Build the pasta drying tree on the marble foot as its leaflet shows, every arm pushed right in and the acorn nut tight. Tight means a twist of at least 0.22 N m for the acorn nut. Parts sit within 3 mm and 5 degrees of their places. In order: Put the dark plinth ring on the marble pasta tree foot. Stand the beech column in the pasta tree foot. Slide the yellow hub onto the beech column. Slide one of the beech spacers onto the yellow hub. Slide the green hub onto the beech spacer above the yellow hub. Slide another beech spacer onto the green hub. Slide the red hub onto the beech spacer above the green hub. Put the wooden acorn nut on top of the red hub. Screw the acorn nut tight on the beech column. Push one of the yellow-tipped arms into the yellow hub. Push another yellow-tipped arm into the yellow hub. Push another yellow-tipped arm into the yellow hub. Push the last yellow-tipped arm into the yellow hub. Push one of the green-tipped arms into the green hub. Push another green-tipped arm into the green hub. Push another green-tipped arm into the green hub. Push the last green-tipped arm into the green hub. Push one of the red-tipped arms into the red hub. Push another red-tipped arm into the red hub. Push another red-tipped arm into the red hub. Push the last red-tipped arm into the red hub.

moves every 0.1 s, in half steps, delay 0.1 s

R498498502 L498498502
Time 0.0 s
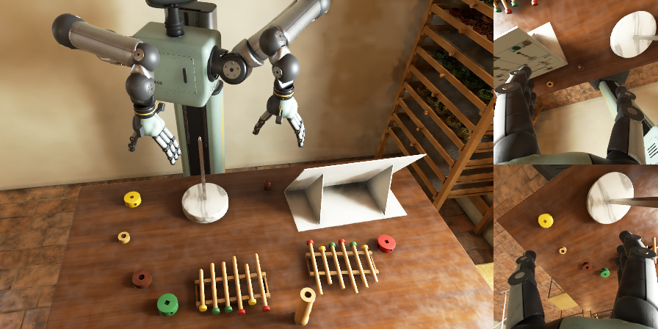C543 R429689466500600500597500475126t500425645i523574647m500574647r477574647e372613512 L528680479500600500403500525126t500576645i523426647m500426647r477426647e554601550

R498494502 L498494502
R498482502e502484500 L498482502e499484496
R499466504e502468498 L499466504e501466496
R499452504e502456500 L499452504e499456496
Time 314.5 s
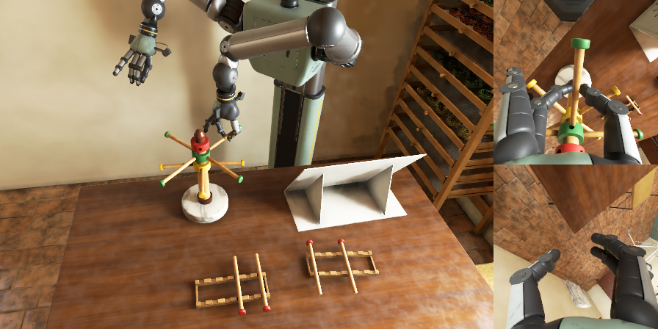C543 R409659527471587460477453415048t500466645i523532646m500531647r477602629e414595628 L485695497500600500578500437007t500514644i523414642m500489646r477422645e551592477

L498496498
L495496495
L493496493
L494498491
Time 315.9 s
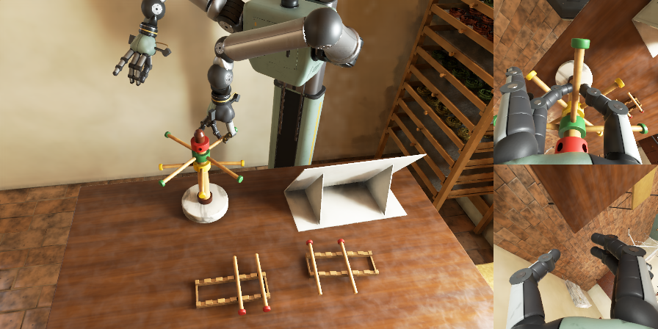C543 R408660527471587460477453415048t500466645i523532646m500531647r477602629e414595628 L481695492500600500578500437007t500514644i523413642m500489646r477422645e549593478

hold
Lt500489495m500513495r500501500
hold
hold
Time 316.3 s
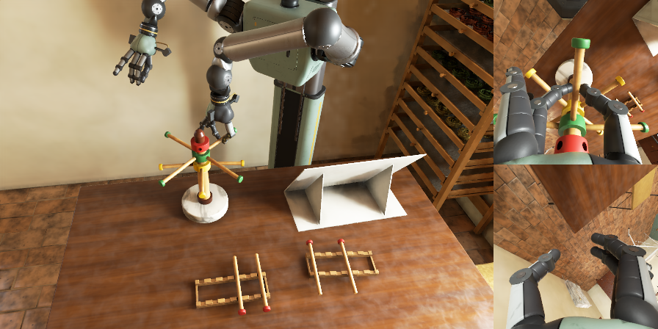C543 R409659527471587460477453415048t500466645i523532646m500531647r477602629e414595627 L481695492500600500578500437007t500513644i523413642m500489646r477422645e549593478

Lt500495498i500499499m500507498
Lt500501500i500499500m500501500r500499500
Lm500500499
Lt500501500i500499499m500500499
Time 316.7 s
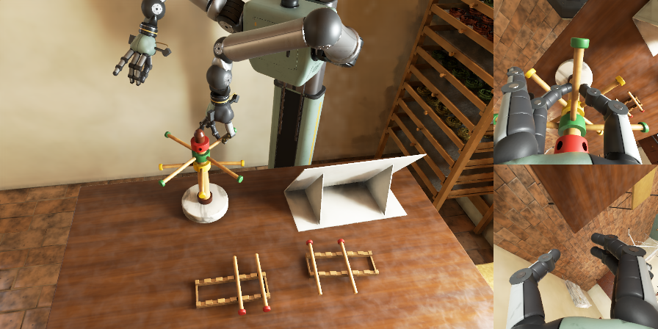C543 R409660527471587460477453415048t500466645i523532646m500531647r477602629e414595627 L481695492500600500578500437008t500514644i523414642m500488647r477422645e549593478

L502498500t500501500m500499499
Lt500502500m500499500r500499499
Lt500504500i500498499m500497500
hold
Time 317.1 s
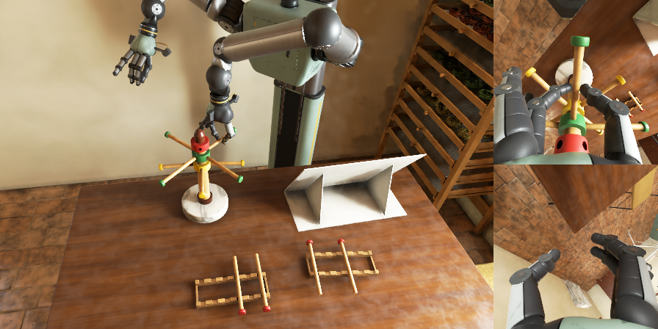C543 R408660527471587460477453415048t500466645i523532646m500531647r477602629e414595627 L481695492500600500578500437011t500516644i523414642m500487646r477422645e549593478

Lt500502500i500492495m500497500r500490495
Li500490493r500487493
Li500492494m500498500r500483490
Li500494495r500488492
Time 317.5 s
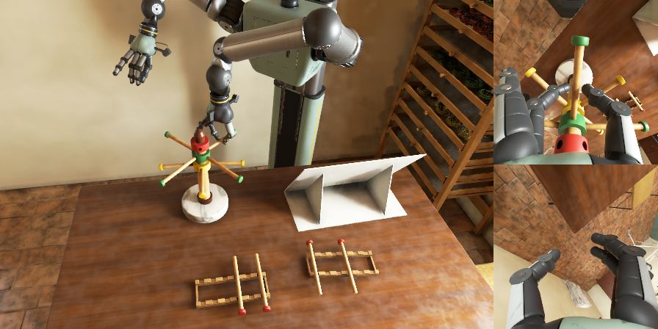C543 R408660527471587460477453415048t500466645i523532646m500531647r477602629e414595628 L481695492500600500578500437017t500518644i523405636m500484646r477412640e549593478

L502488502i500494494r500490493
L502466500t500501500i500493494r500493494
L507452495i500492493r500495496
L516450489500498500500e524474508
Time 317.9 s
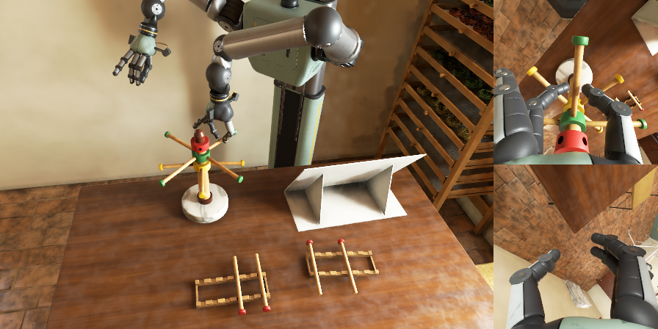C543 R408660527471587460477453415048t500466645i523532646m500531647r477602629e414595628 L481690491500600500578500437018t500519644i523402633m500483646r477400631e551590479

L525456481500494500500i500497497e529476504
L530460474500494500500e533480500
L536458466502494500500i500498498e540480498
L546452456500492500500
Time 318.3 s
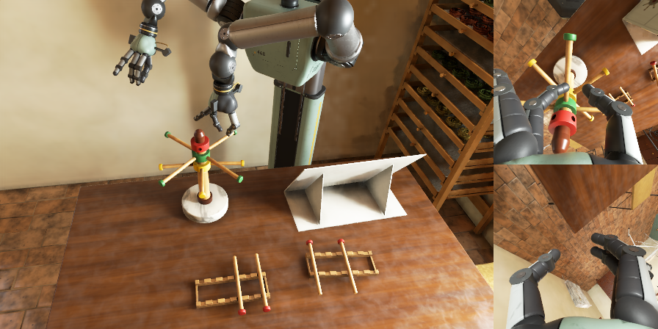C543 R409659527471587460477453415048t500466645i523532646m500531647r477602629e414595628 L486681487500600500580500440019t500519644i523400631m500483646r477397629e559585479

L557444446500488500500
L565438434500486500500
L571444425500484500500
L578456419500484498500e563488500
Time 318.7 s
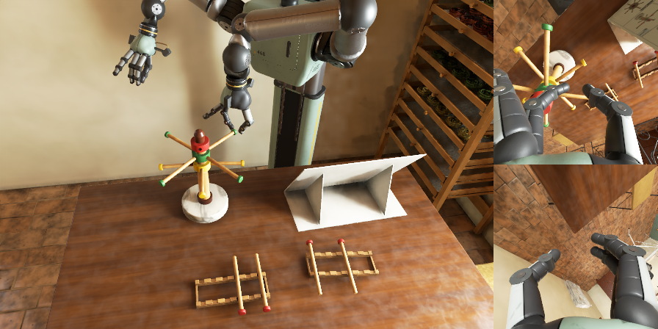C543 R409660527471587460477453415048t500466645i523532646m500531647r477602629e414595628 L498669474499600500585501447019t500519644i523399630m500483646r477398629e575581478

L580480419500482498500e558498497
L580504419500482500500e555512489
L579530423500482500500e551526480
L575550426500480498500e544534475
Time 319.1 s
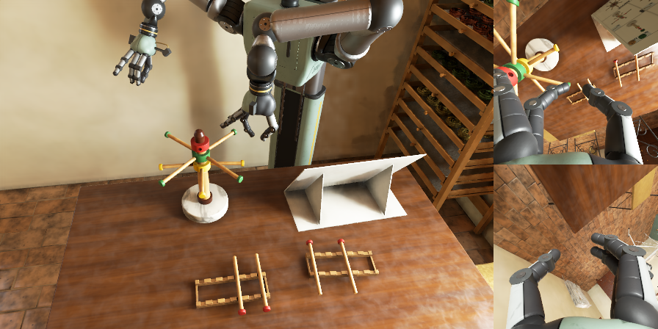C543 R409660527471587460477453415048t500466645i523532646m500531647r477602629e414596628 L514667456499600500591501459019t500519644i523399630m500483646r477398629e588583476

L572566429498480498500e537540472
L564576432498482500500e531544473
L559580437498482500500
L559584439498480500500
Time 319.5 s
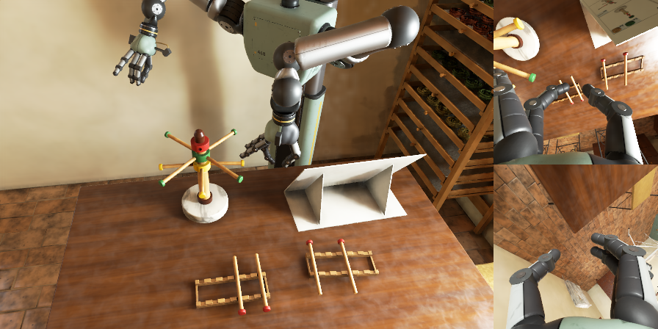C543 R409660527471587460477453415048t500466645i523532646m500531647r477602629e414596628 L529682441500600500596500473019t500519644i523399630m500483646r477398629e596592470

L558588442500480500500e524566469
L554590444500482500500e520572469
L553592447498482500500e519576472
L551592449498484500500e518576476
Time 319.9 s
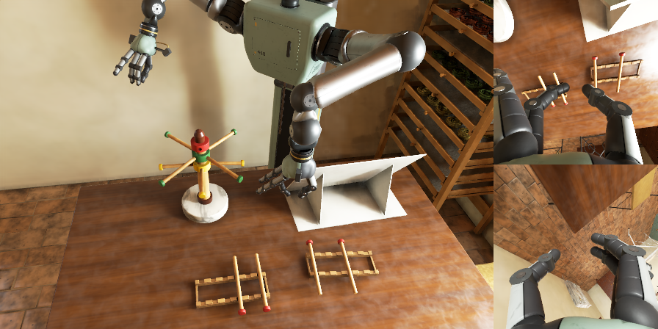C543 R409659527471587460477453415048t500466645i523532646m500531647r477602629e414595628 L541701428500600501599500487019t500519644i523399630m500483646r477398629e602607464

L548592454498484500500e510574480
L548596454498484500500e507578482
L546594456498486500500e501572485
L545590459498488500500e496568489
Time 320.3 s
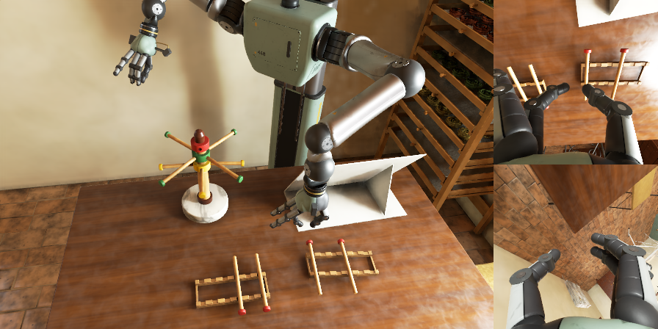C543 R409659527471587460477453415048t500466645i523532646m500531647r477602629e414595628 L551722417500600501600500499019t500519644i523399630m500483646r477398629e604623460

L536576464498492500500e492556491
L526556475498494500500e489542494
L513534485498496500500e493530495
L505514495e497522496
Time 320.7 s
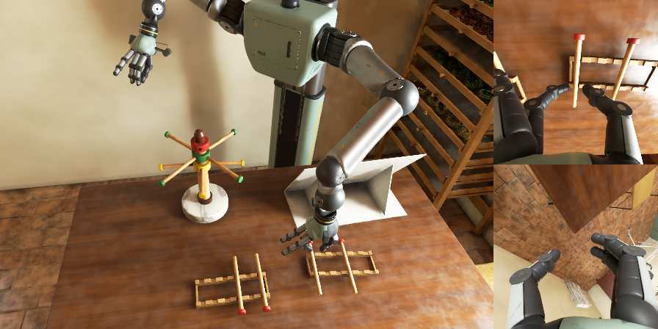C543 R409659527471587460477453415048t500466645i523532646m500531647r477602629e414595628 L558737410500600500600500505019t500519644i523399630m500483646r477398629e603633459

hold
hold
hold
hold
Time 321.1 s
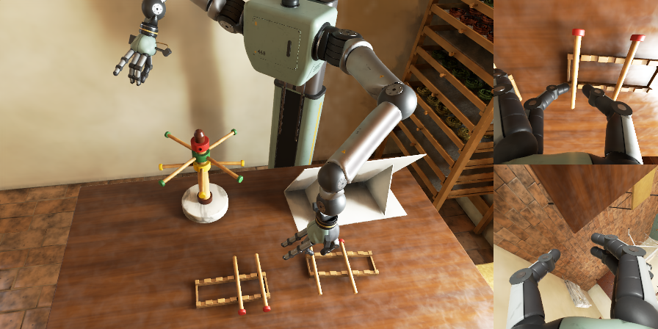C543 R409659527471587460477453415048t500466645i523532646m500531647r477602629e414595628 L558738409500600500600500505019t500519644i523399630m500483646r477398629e603634459

hold
hold
L501496504
L499496504
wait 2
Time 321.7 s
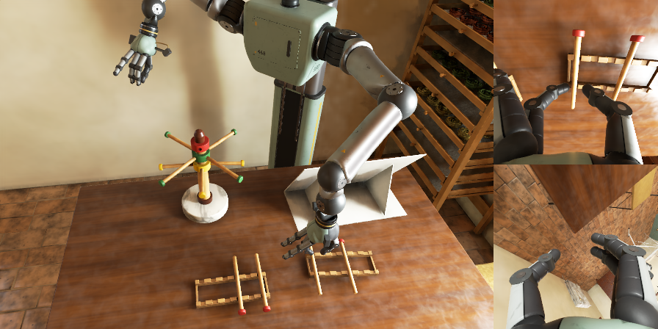C543 R409659527471587460477453415048t500466645i523532646m500531647r477602629e414595628 L558738409500600500600500505019t500519644i523399630m500483646r477398629e603634459

hold
L500516500
L500532498
L499540496
L499538496
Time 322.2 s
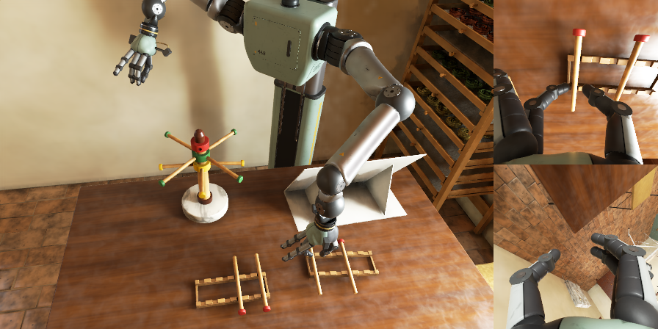C543 R409659527471587460477453415048t500466645i523532646m500531647r477602629e414595628 L558743409500600500600500505019t500519644i523399630m500483646r477398629e601637458

L500534500
L498530500
L500526502
L501524504
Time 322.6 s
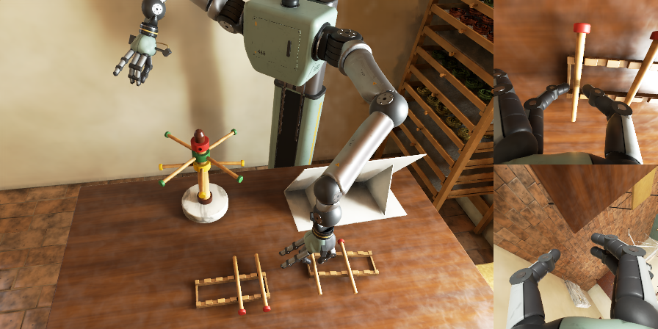C543 R409659527471587460477453415048t500466645i523532646m500531647r477602629e414595628 L557751408500600500600500505019t500519644i523399630m500483646r477398629e598641458

L500514502
hold
hold
hold
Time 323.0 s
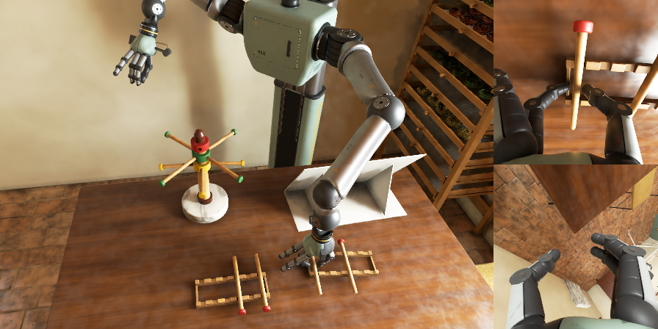C543 R409659527471587460477453415048t500466645i523532646m500531647r477602629e414595628 L557753408500600500600500505019t500519644i523399630m500483646r477398629e598642458

Lt500498500i500499499m500503500
Lt500496500m500504500
Lm500504500
Lt500496500i500498498m500504500
Lt500496500m500504500
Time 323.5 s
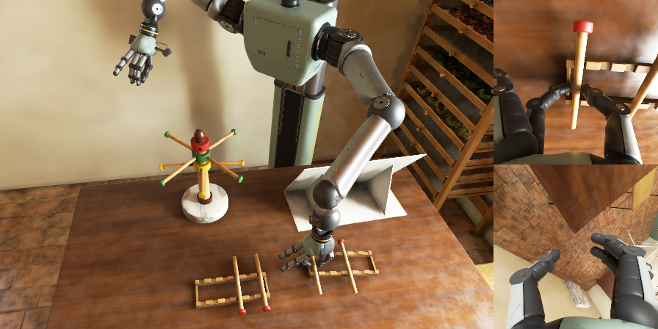C543 R409659527471587460477453415048t500466645i523532646m500531647r477602629e414595628 L557753408500600500600500505012t500516644i523400631m500486646r477398629e598642458

Lt500502500m500504500
Lm500505500
Lt500497499i500498498m500505498
Lt500491497i500501501m500509495r500503503
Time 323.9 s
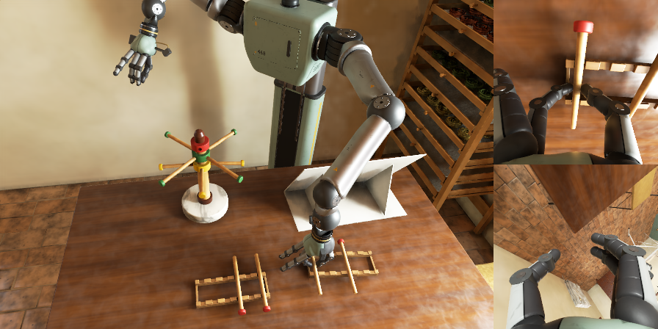C543 R409659527471587460477453415048t500466645i523532646m500531647r477602629e414595628 L557753408500600500600500505009t500517645i523400632m500490647r477398629e598642458

Lt500487495i500504504m500513493r500507506
Lt500489496i500507505r500507506
Li500507505r500507506
Li500507505r500507505
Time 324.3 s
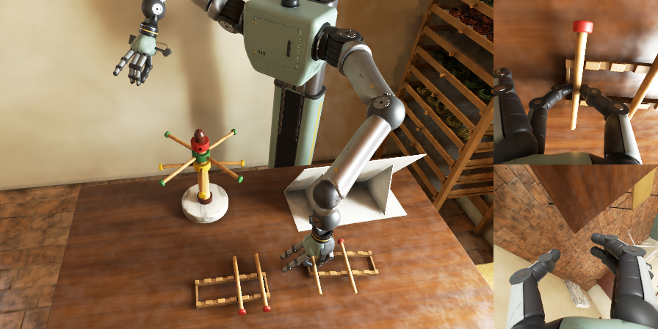C543 R409659527471587460477453415048t500466645i523532646m500531647r477602629e414595628 L557753408500600500600500505006t500514644i523407637m500490646r477404635e598642458

Li500507504r500506504
L500488502i500507504r500505503
L500472502i500506504r500505503
L502460502i500507504r500506504
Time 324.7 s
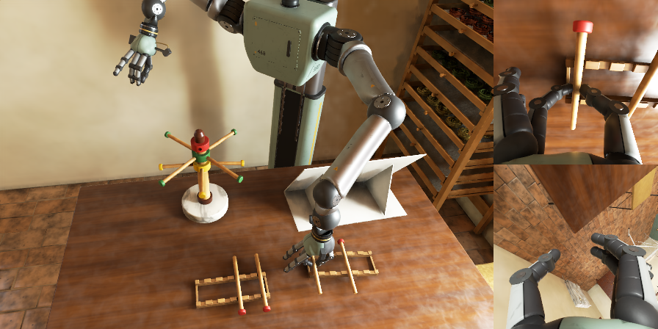C543 R409659527471587460477453415048t500466645i523532646m500531647r477602629e414595628 L557751408500600500600500505006t500514644i523414641m500490646r477411640e599641458

L503456504
L501456504i500502501r500504502
L500458502i500501500r500501500
L502468502
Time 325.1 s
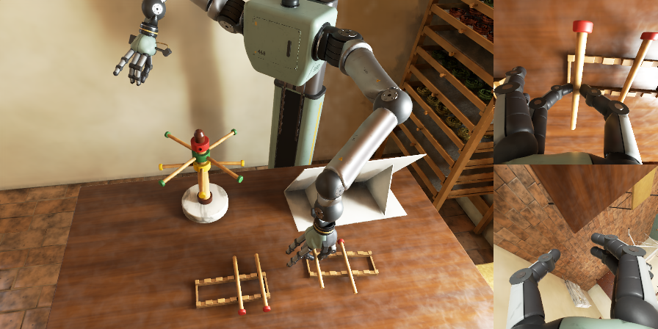C543 R409659527471587460477453415048t500466645i523532646m500531647r477602629e414595628 L558742408500600500600500505006t500514644i523419644m500490646r477417643e602637459

Li500502501r500502501
Li500503501r500504502
hold
hold
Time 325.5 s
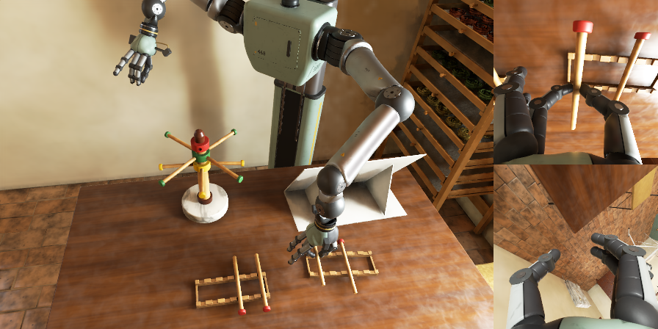C543 R409659527471587460477453415048t500466645i523532646m500531647r477602629e414595628 L558740408500600500600500505006t500514644i523422645m500490646r477419644e602636459

L491476508500508500500
L481450516500520500500e498468500
L468424525500534500500r500502500
L462408534500548500500
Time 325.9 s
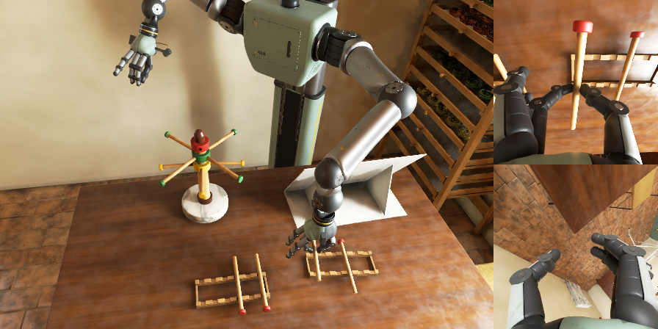C543 R409660527471587460477453415048t500466645i523532646m500531647r477602629e414596628 L554732411500600500600500491006t500514644i523422645m500490646r477421645e603630459

L456398537500560500500
L454398537500566500500
L452400538502570500500e479442506
L453406542502570498500e471432510
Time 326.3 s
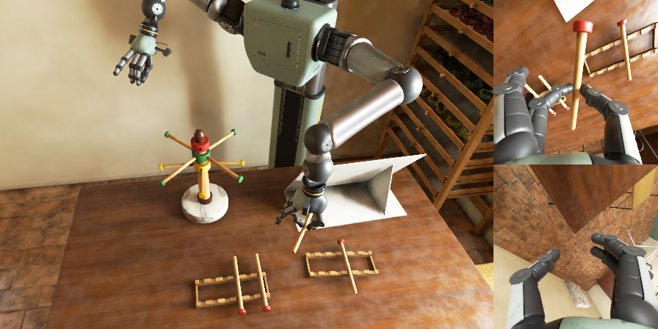C543 R409659527471587460477453415048t500466645i523532646m500531647r477602629e414595628 L544710419500600500584500446006t500514644i523422645m500490646r477422644e602618461

L454408546500570498500e470428514
L453408552500568500500e471434516
L448410557502568500500e466428523
L443414564502566500500e460430524
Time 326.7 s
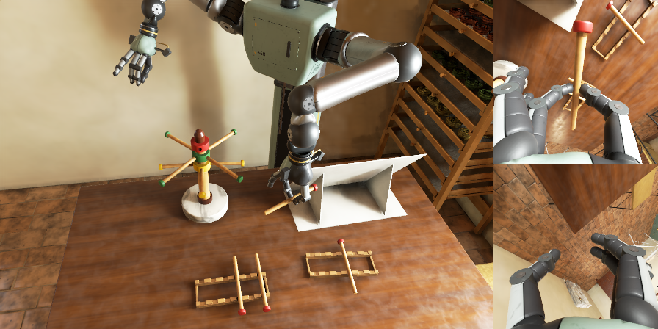C543 R409659527471587460477453415048t500466645i523532646m500531647r477602629e414596628 L534690429500600500545500411006t500514644i523422645m500490646r477422644e597603465

L442424568500558500500e460438524
L439434575500550500500e459438528
L439448585502530500500e458452525
L439464594502512500500e458470516
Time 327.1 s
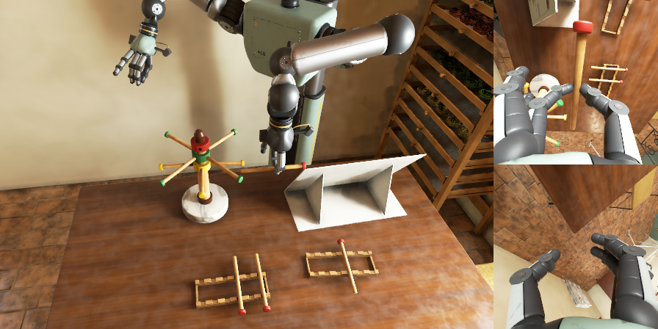C543 R409659527471587460477453415048t500466645i523532646m500531647r477602629e414595627 L520676445500600499511499401006t500514644i523422645m500490646r477422644e589590471

L440486597e459486508
L444506597e456494505
L451526593
L461536583
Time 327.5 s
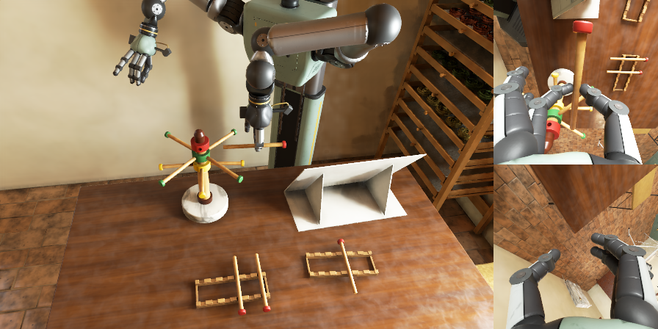C543 R409660527471587460477453415048t500466645i523532646m500531647r477602629e414596627 L508677466501600499510499401006t500514644i523422645m500490646r477422644e580588472

L472534565
L482526544
L492516524
hold
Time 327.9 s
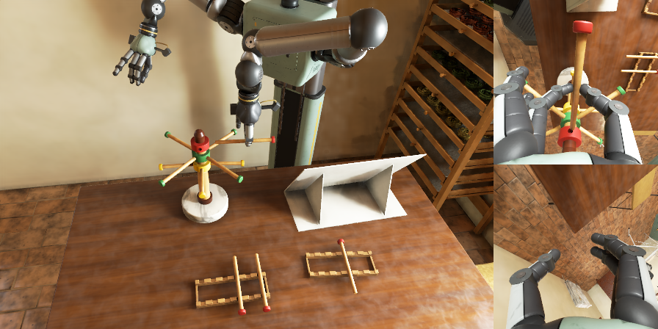C543 R408660527471587460477453415048t500466645i523532646m500531647r477602629e414595628 L503683476501600500510500401006t500514644i523422645m500490646r477422644e574590471

hold
hold
L502498500
hold
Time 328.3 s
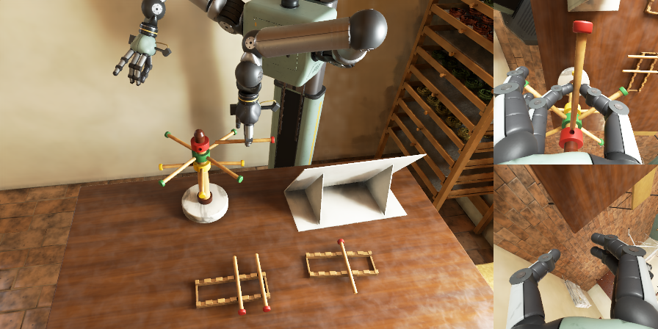C543 R409659527471587460477453415048t500466645i523532646m500531647r477602629e414596628 L503683476500600500510500401006t500514644i523422645m500490646r477422644e575590471

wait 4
L504500501
hold
L504498499
L504498499
hold
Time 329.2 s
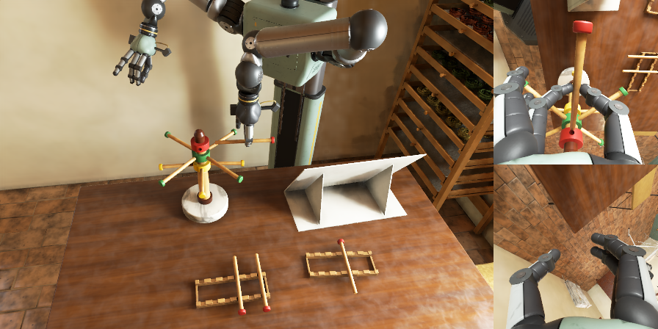C543 R409660527471587460477453415048t500466645i523532646m500531647r477602629e414596628 L503683476500600500510500401006t500514644i523422645m500490646r477422644e575591471

L502500502
L496500501
L490500500
L487502498
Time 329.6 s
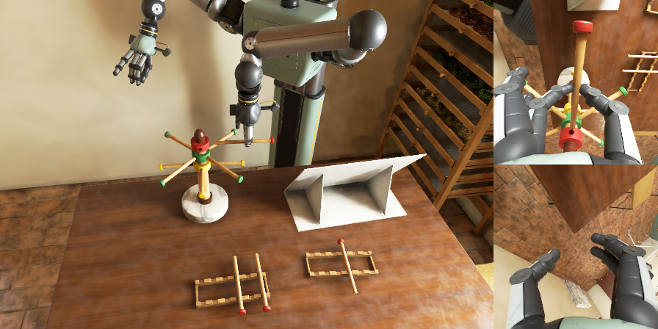C543 R409659527471587460477453415048t500466645i523532646m500531647r477602629e414596628 L502683476500600500510500401006t500514644i523422645m500490646r477422644e574591471

L489502498
L494500499
hold
hold
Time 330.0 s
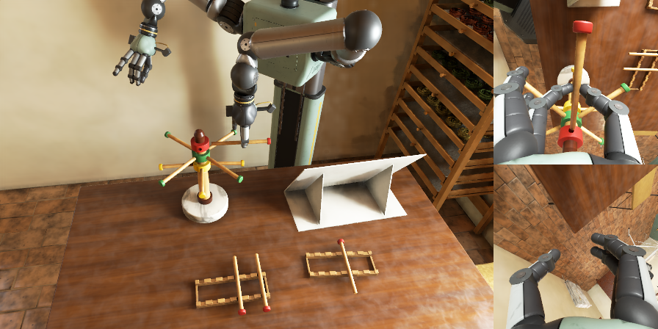C543 R408660527471587460477453415048t500466645i523532646m500531647r477602629e414596628 L500684476500600500510500401006t500514644i523422645m500490646r477422644e572591471

L504498501
hold
hold
L498498502
L496496503
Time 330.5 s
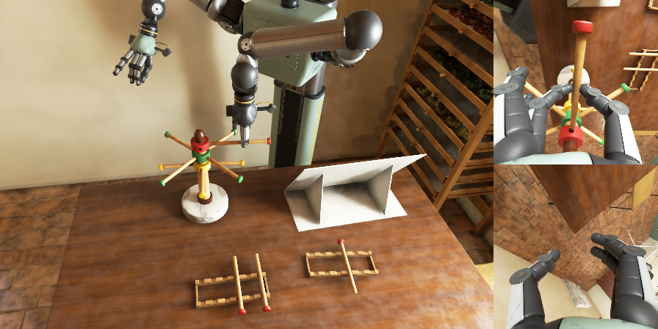C543 R409659527471587460477453415048t500466645i523532646m500531647r477602629e414596628 L500684476500600500510500401006t500514644i523422645m500490646r477422644e572591471

L492496502
L490498500
hold
L498498502500502500500
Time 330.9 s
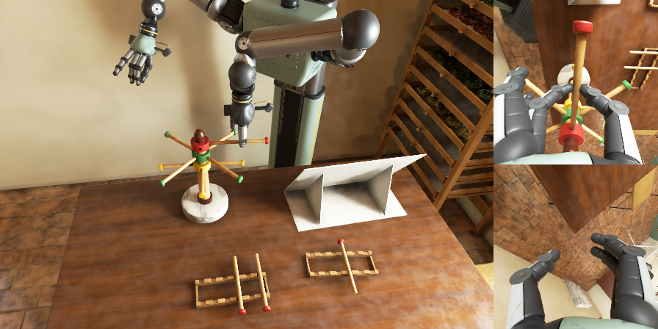C543 R409660527471587460477453415048t500466645i523532646m500531647r477602629e414596628 L498683476500600500510500401006t500514644i523422645m500490646r477422644e570591471

L502498502
hold
hold
hold
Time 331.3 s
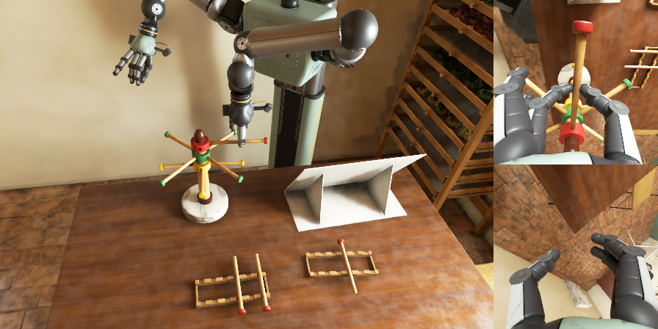C543 R409660527471587460477453415048t500466645i523532646m500531647r477602629e414596628 L498683476500600500509500400006t500514644i523422645m500490646r477422644e570591471

hold
L494500501
L488500500
L484498499
L485498499
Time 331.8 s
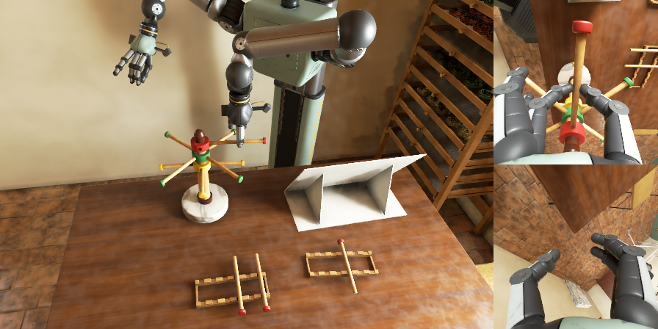C543 R409659527471587460477453415048t500466645i523532646m500531647r477602629e414596628 L496684476500600500510500400006t500514644i523422645m500490646r477422644e567591472

hold
L500498500
hold
L502498502
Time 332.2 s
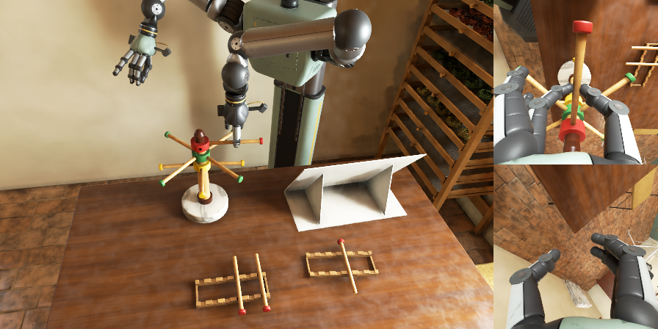C543 R409660527471587460477453415048t500466645i523532646m500531647r477602629e414596628 L494684475501600500509500400006t500514644i523422645m500490646r477422644e566591472

hold
hold
Lt500493497m500510496
Lt500498499m500503499
Lt500501500m500499500
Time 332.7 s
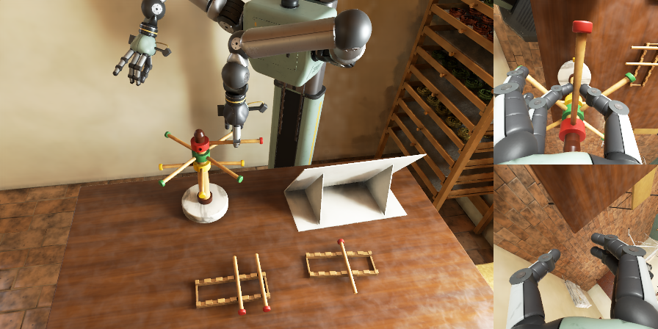C543 R409659527471587460477453415048t500466645i523532646m500531647r477602629e414596628 L494684475500600500509500400007t500514644i523422645m500489646r477422644e566591472

hold
Lt500501500
Lt500501500m500500499
Lt500503500i500498499m500497500r500498499
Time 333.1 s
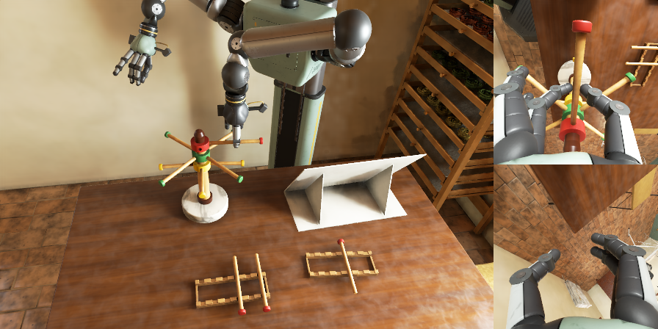C543 R409660527471587460477453415048t500466645i523532646m500531647r477602629e414596628 L494683475500600500509500400010t500516644i523422645m500488646r477422644e566591472

Lt500503500m500497500
Li500497499r500497499
Li500488494m500497500r500487494
Li500484490r500484491
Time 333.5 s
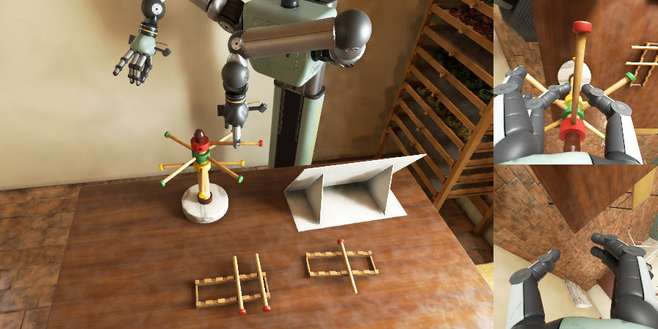C543 R409660527471587460477453415048t500466645i523532646m500531647r477602629e414596628 L494683475500600500509500400016t500519644i523418643m500485646r477417642e566591472

Lt500500501i500483489r500485490
L502496502i500487491r500489491e499494504
L502478502t500500501i500491493m500499501r500492493e502484510
L504458497500498500500
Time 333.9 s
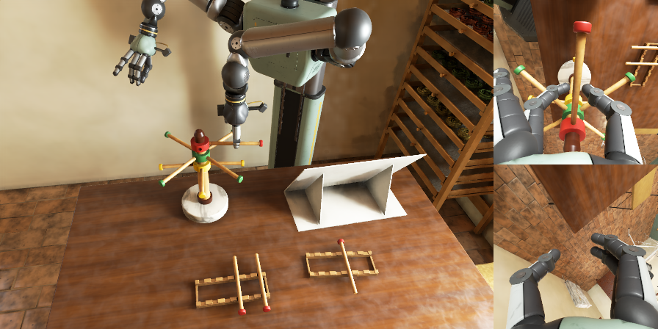C543 R408660527471587460477453415048t500466645i523532646m500531647r477602629e414596628 L494682475500600500509500400018t500519645i523400632m500483646r477401632e566589473

L511456486500492500500r500497498
L521466473500484500500r500498499e520480510
L529476460500480502500i500499499e525476511
L535482448500476500500
